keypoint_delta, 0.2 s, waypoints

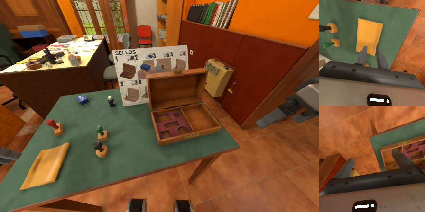R 335 228 185, -4 98 20, -99 0 -16, 110. L -464 344 131, 38 92 8, -90 39 -18, 28. Base. Camera 429, 0 68 73, 100 0 0

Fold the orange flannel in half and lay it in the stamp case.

R500500500 L520496504479503496481511497 B500500500
